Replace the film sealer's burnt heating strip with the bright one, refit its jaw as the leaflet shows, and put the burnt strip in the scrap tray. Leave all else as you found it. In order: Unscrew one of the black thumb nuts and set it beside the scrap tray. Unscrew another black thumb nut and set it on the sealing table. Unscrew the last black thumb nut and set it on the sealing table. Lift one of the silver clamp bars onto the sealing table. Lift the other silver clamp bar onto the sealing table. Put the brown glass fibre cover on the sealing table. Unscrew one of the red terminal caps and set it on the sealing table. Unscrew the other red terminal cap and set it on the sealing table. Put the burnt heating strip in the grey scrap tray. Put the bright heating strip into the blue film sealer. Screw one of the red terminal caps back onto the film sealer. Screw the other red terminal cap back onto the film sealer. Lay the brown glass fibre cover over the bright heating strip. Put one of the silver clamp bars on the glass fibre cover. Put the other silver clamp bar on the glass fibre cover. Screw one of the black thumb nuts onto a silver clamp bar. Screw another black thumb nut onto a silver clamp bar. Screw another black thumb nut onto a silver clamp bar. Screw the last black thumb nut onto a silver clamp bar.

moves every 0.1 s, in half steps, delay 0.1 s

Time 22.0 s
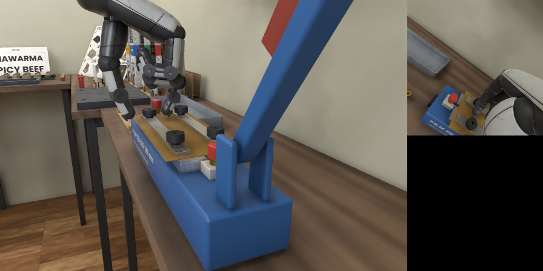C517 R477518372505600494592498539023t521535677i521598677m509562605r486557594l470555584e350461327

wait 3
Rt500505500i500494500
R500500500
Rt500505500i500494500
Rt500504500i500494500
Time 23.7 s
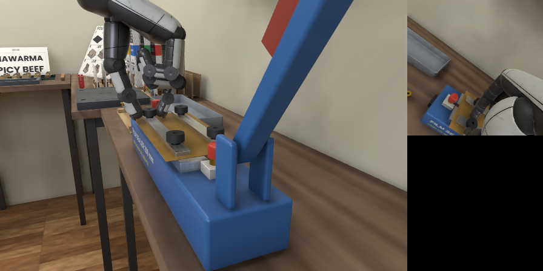C517 R477518372505600494592498539006t522548676i522588678m509562604r486557592l470556584e350461327

Rm500500495r500500496l501501496
Rm500500496r500500496
Rm500500496r500501496l500500497
R500498500m500500496r500501496l500500497
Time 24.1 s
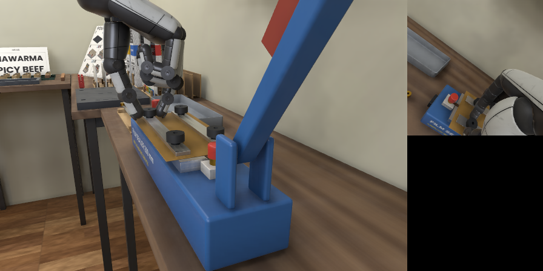C517 R477518372505600494592498539005t522548676i522587678m509562598r486557587l471557578e350461327

Rm500500496r500501496l500501497
Rm500500496r500501496l500501497
Rt500506499i501493498m500501496r499501497
Rt500503499i500495498m500501498r499502499l500501499
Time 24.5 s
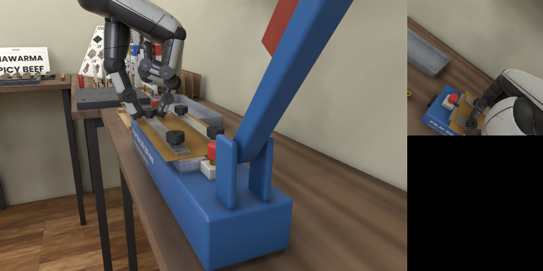C517 R477518372505600494592498539006t522548676i522587678m510562592r486558582l470558574e350461327

Rm500500501r499502501l500500501
Ri500495499m500499503r500501502l500500502
Rm499499503r500500502l501499502
hold
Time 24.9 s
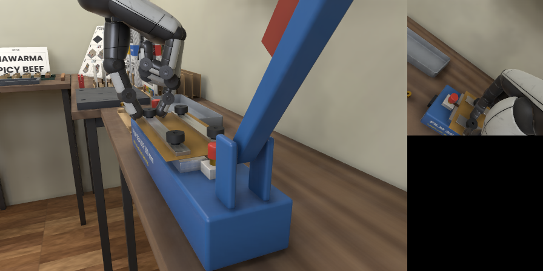C517 R477518372504600494592498539007t522547676i522588678m510563592r486560582l469558574e351461327

hold
hold
hold
Rm500501502r500500501l500500501
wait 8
R500500498500494500500
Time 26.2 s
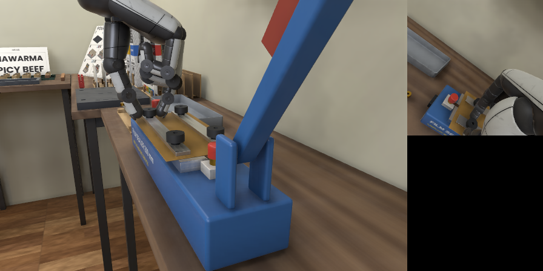C517 R477518372505600494592498539007t522547676i522588678m509563595r486559584l469557576e350461327

R500500498500482500500
R500500498500472500500
R498498500500470500500t500505499i501494498
R498498500500470500500t499506499i501493498m500500499r500500499l501500499
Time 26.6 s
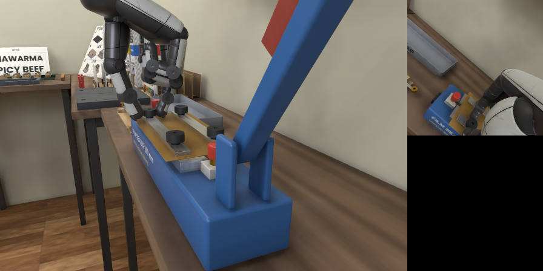C517 R477518372506600494585498552007t523547676i522588678m509563595r486559584l469557576e352460328

R500500500502468500500t499507499i502492498m500500497r500501497l501501498
R500500498502470500500t499507498i501491498m500501496l500501497
R500500498500470502500t499509497i501491497m500501496r499501497
R500500498500470502500l500501498
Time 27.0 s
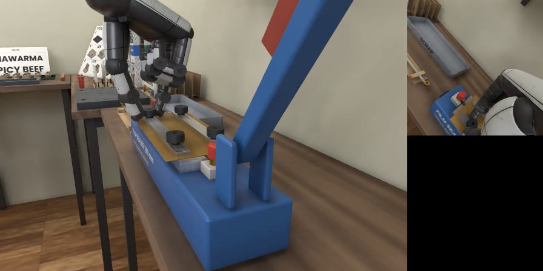C517 R476518371507600496571498570006t523548676i522586678m509564591r486560582l469558574e355459330

R500500498502470500500r500501498
R500498498502468500500t497508498m500500499
R500498498500468502500
R500500500500470502500
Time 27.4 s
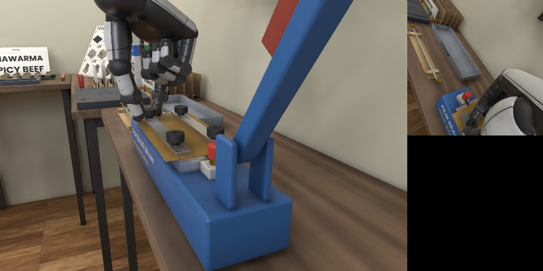C517 R477518371508600498552498585005t524548676i522586678m509564589r486561580l469559572e361458332

R500500500500470502500
R500498498500470502500
R500500498500470502500
R500500498502470502500
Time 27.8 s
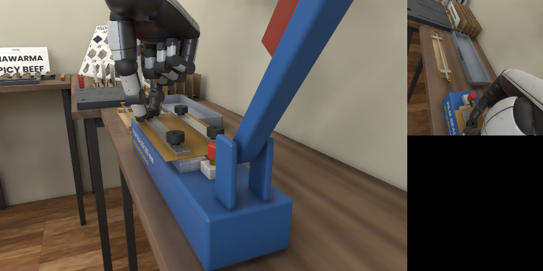C517 R477518370508600499532498595005t523548676i522586678m509564589r486561580l469559572e369458332

R500498500502468502500
R498500500500474502500t498508497
R498500502500486502500
R496500501
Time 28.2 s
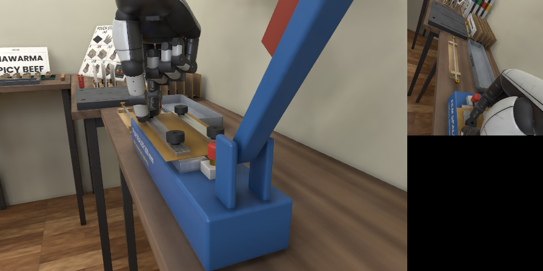C517 R478518370508600501513498599006t528548676i522588678m509564589r486561580l469559572e376458333

hold
hold
R498498500500500500500
hold
hold
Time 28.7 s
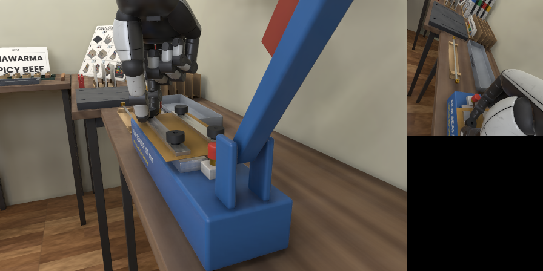C517 R478518370508600501513498599007t528548676i522587678m509564589r486561580l469559572e376458333

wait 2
R498498500500500500500t495507498m500500501r500500501l500500501
Rt494502499i500496499m500500503r500497504l501499502
Rt494496500i500502500m500499508r500499507l501498506
Rt494494500i500504500m500498509r500498508l501498507
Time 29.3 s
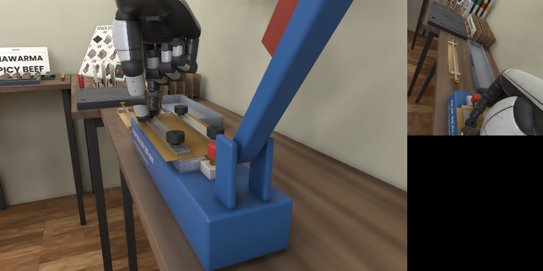C517 R478518370508600501514498599007t527548676i522587678m509564590r486560581l469559573e376458333

Rt494494500
Rt495496500r500500503
Rm499500503r500500503l500500502
Rl500500502
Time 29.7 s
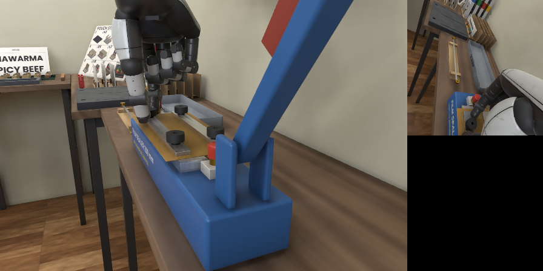C517 R477518370508600501514498599015t522540676i522591678m509562599r486558589l470557580e376458333

Rt497501500m500500503r500500503l500500502
Rm500500503r500499502l500499502
Rt497502500m500500503r500499502
Rm500501503l501499501
Rt496503500l501499501
hold
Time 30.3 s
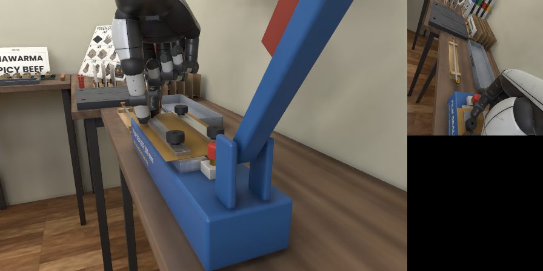C517 R477518370508600501514498599016t522540677i522592678m509562605r486557594l470556584e376458333

hold
Rt496503499
hold
Rt497504499
hold
R502498500
Rt496504498
Rt496505498
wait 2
R502498502500508498500
R498498500500524498500t496506498
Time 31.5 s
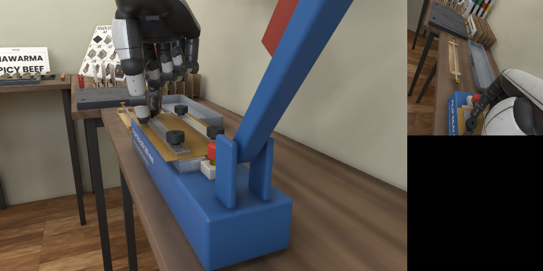C517 R477518370508600501515498599015t522540677i522592678m509562605r486557594l470555584e376458333

R496498499500536500500
R498498502500542500500
R497498504500542498500t500501500
R498498502500542498500t503497501
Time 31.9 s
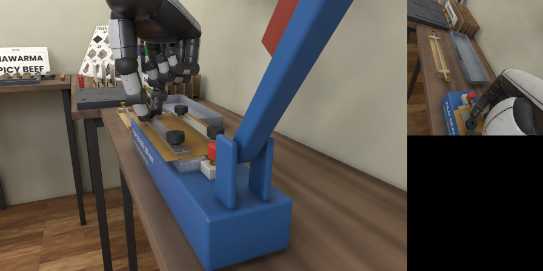C517 R477518370507600499541498591010t518546675i522592678m509562605r486557594l470555584e368458332

R498498500500542498500t503496502
R498500500500542498500
R498500502498542498500
R498498502498534498500
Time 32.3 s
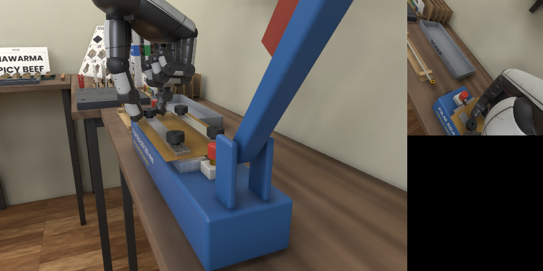C517 R477518371507600496567498574014t521542677i522592678m509562605r486557594l470555584e359459331

R498498500500516498500
R498498498500504498500
hold
hold
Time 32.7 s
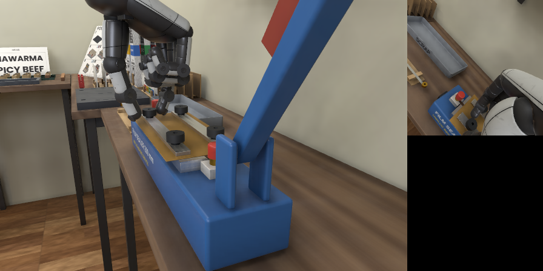C517 R477518371507600496575498566014t521542677i522592678m509562605r486557594l470555584e355460330

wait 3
Rt501506500i500495500
hold
Rt500506500i500495500
Rt500505500i499500500
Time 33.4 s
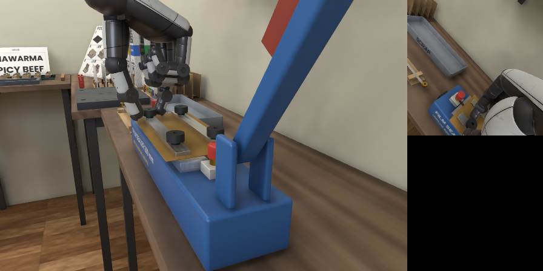C517 R477518372507600495575498566007t522547677i522588678m509562605r486557594l470555584e354460330

Rt500503499i500497499
Rt500506498i501493498m500500497r500500497l500501498
Rt501509497i502489497m500499495r500500496l501500496
Rt501510497r500500496l501501496
Ri502489497m500500495r500500496l501501496
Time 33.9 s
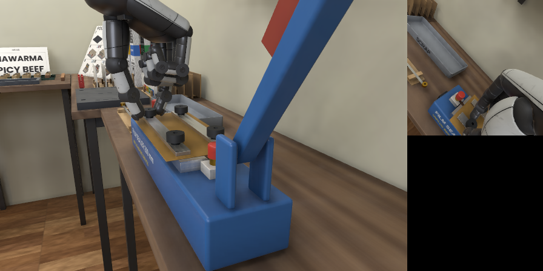C517 R477518372507600495575498566005t522548677i522587678m509562602r486557591l470556581e354460330

Rm500500495r500500496l501501496
Rm500500496r500500496l500501497
Rm500500496r500501496l500501497
Rm500500496r499501496l500501497
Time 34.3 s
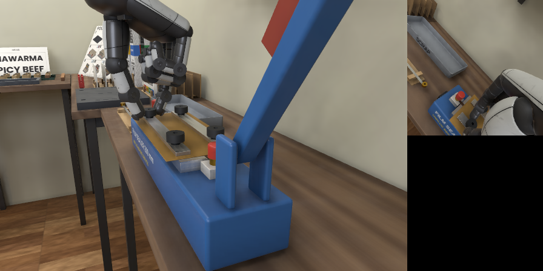C517 R477518372507600495575498566005t522548677i523587678m509562596r486557586l470557577e354460330

Rm500500496r499501496l500501497
Rm500501496l500501497
Rr500502498l500501498
Rm500502498l500501499
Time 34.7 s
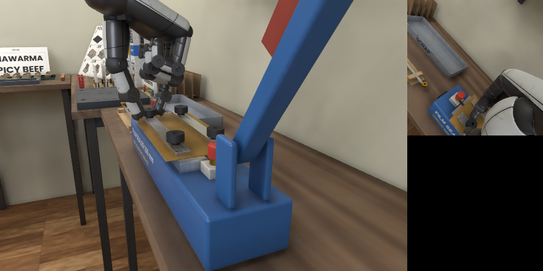C517 R477518372507600495575498566005t522548677i523587678m510563591r486558581l469559573e354460330

hold
Rr499502499
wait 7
R500500500500496500500
R500500500500488500500
R500500498500480500500
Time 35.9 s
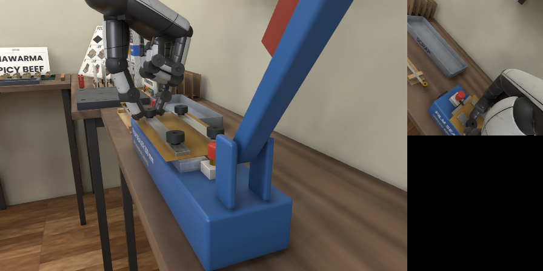C517 R477518372507600496574497567006t522548677i523587678m510564589r485561580l469560572e355460330

R500500500500478500500
R498500500500478500500
R498500500500478502500
R500500498500478502500
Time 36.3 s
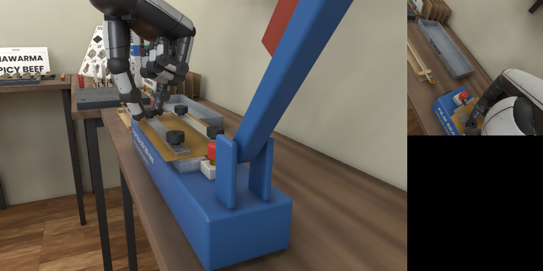C517 R476518371509600496563497577006t522548677i523587678m510564589r485561580l469560572e358459331

R500500498502478500500
R500500500502480500500
R500498500500480502500
R500500500500478502500
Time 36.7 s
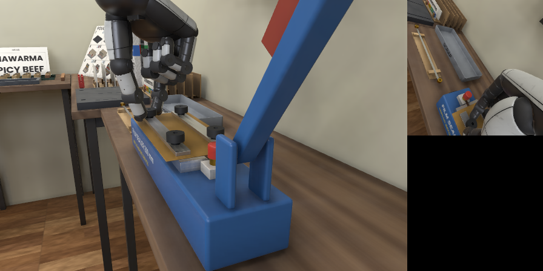C517 R477518371509600498550497587006t522548677i523587678m510564589r485561580l469560572e363458332

R500500500500478500500
R498500498500478500500
R498500498500480502500
R500500500500480502500
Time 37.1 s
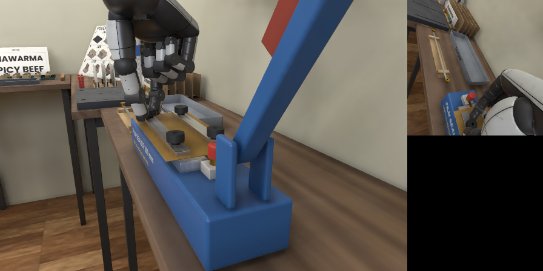C517 R477518370509600499535497594006t522548677i523587678m510564589r485561580l469560572e368458332

R500500500500478502500
R498498500500478500500
R498500500502478500500t497510497
R500500500502478502500t498511497
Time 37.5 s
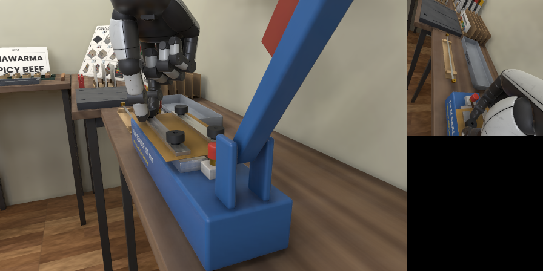C517 R477518370509600500520498598007t525548677i522587678m510564589r485561580l469560572e373458332

R500500500500478502500
R498500500500476502500
R498500500500480502500
R496500501502488502500t492510497i502488497
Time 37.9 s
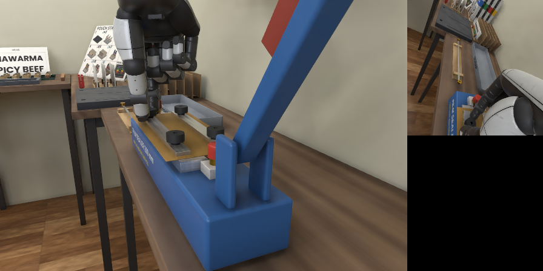C517 R478518369509600502505498600007t530548677i522588678m510564589r485561580l469560572e379458333

hold
Rt489510497
hold
Rt494506498i501493498
Rt499501500i500499500
Rt500499500i500501500
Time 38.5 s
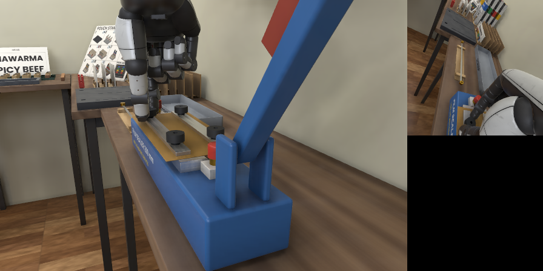C517 R478518369509600502501497600007t531548677i522588679m510564589r485561580l469560572e380458333

Rt500498500i500502500
Rt501497500i500502500
Ri500502500
Rt500497500i500503499
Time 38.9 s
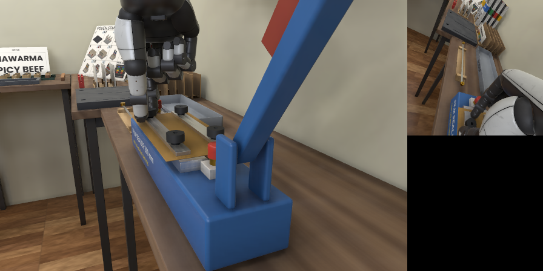C517 R478518370508600503500497600011t532545677i521592679m510564589r485561580l469560572e380458333

hold
Rt500498500
Ri500501500
hold
hold
Ri500499500
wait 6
R498498498
hold
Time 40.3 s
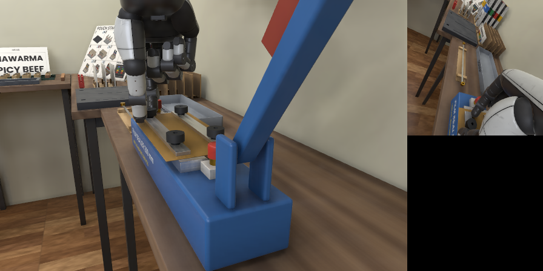C517 R477518370508600503499497600016t532543677i521595678m510564589r485561580l469560572e381458333

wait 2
R498496500t496496500i500501500m500501504r500498505l500499502
R496494499500504500500t493496500i501500500m500498509l501497507
R496496499500520500500t492497500m500495509r501496506l500498505
R498498500500540500500i500498500m499498508r500499507l501498507
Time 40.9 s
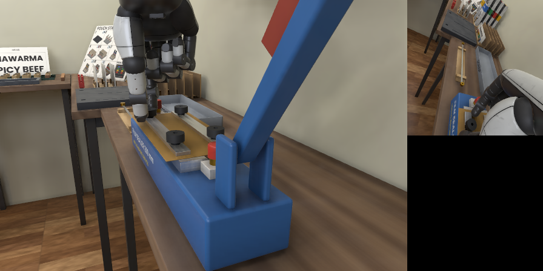C517 R477517370508600503503497600019t526539677i522596678m510563596r486559585l469557577e380458333

R498498500498558500500t497500500m499502505r500499506l501499506
R498498500498570498500m499502505r500501505l501498504
R496498499501572496500r500500503l500500502
R496498501501566496500t499500500r500500502l500500501
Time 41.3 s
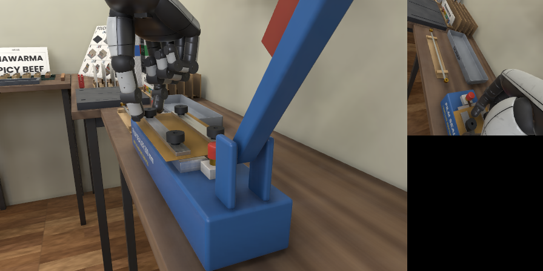C517 R477517370507600498546499589018t522539677i522595679m509562603r486557592l470555583e367458332

R498498502501560496500m500500502
R500498500500560498500
R498498500498556498500m500500501
R498498502498552498500
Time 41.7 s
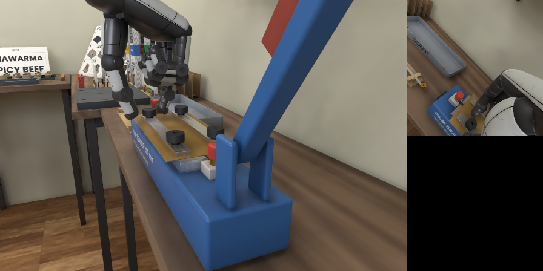C517 R476517371505600495581498559018t521539677i522595678m509562605r486557593l469555584e354460330

R498498502498552498500
R500500500498554498500
R500500500498554498500
R500500500498552500500
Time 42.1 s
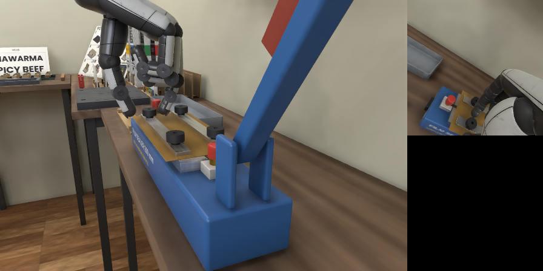C517 R476517372504600493597498523018t521539677i522594678m509562605r486557593l469555584e350461325

R500498500498554500500
R502498500498562500500
R502500500498572500500
R502500500496580501500
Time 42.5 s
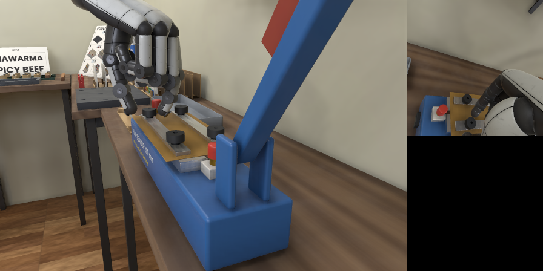C517 R477517373501600493598498479018t521539677i522594678m509562605r486557593l469555584e353460323

R502500500496588501500
R502500500498588502500
R500502500497572504500
R500502500497548504500
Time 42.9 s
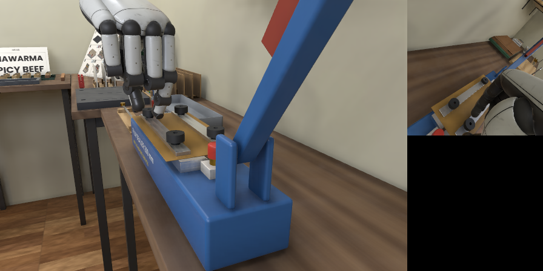C517 R479516373497600494567498426018t521539677i522594678m509562605r486557593l469555584e367458329

R500502500497524504500
hold
hold
hold
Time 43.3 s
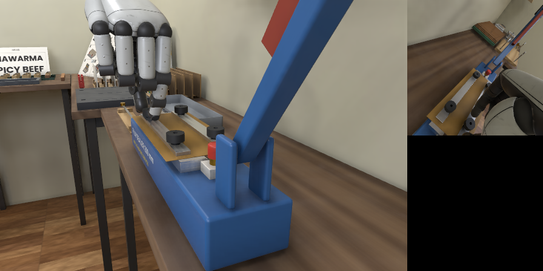C517 R479517373495600494554497416018t521539677i522594678m509562605r486557593l469555584e374458335

Rt500505500i500494500
Rt500506500
Rt500506500i500493500
Rt500505500i501493500
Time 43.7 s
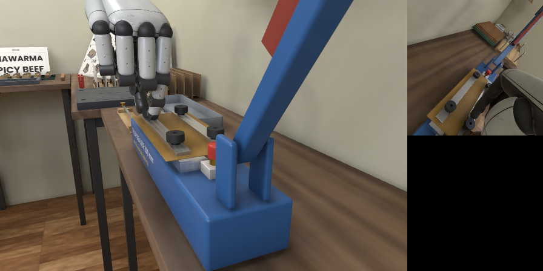C517 R479517373494600493554497416010t521544677i522589679m509562605r486557593l469555584e374458335

Rt500505500i501493500
Rt500501500i500496499
Rt500505498i501493497m500500499r500500499
Rt501510497i502488496m500500495r500500496l501501497
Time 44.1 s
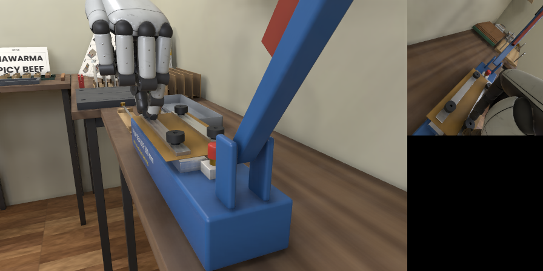C517 R479517373494600493554497416007t522546677i522586679m509562605r486557593l469555584e374458335

Rt501513496i502485496l501501496
Rm500500495r500500496
R500498500500492500500m500500496r500500496l501501496
R500498500500472500500i502486495m500500496r500501496
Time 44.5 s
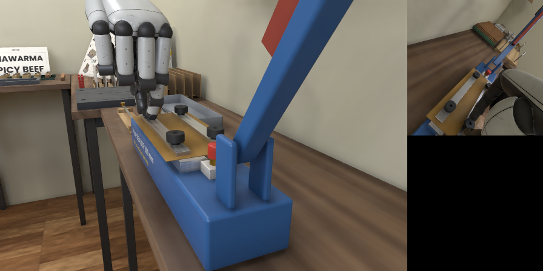C517 R479517373494600493555497416005t521547676i522585679m509563600r486557589l470556580e374458335

R500500498500448500500m500500496r500501496l501501497
R498500498502424500500m500500496r500501496l500501497
R498498500502412498500m500500496r500501496l500501497
R498498502503414496500m500500496r499501496l500501497
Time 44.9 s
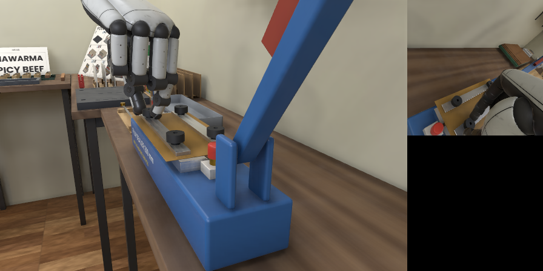C517 R478517373496599491585498448005t521547676i522585678m509563595r486558583l470558575e366458328

R498498502502424498500m500500496r499501497l500501497
R498498502504432499500
R498498502504440499500m500501497r500502499
R496498501504446499500
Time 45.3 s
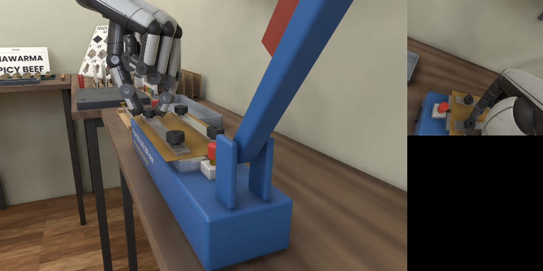C517 R478517373501600490600499501005t520548676i522586679m509563590r486559580l469559572e353460324

R496498501504448499500
R496500501502448498500
R496500501502446498500
R496500501504448501500t504510497
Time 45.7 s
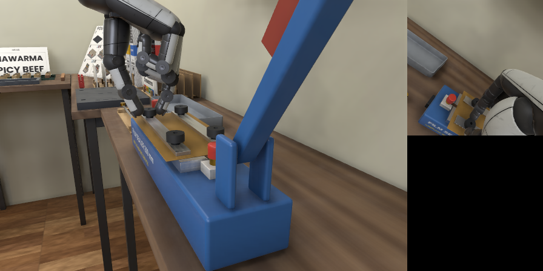C517 R477517372505600492593498536005t520548676i522587679m509564589r486560580l469559572e350461326

R496498501504448501500
R498498502504446501500
R498500502502442502500
R496498501502440502500
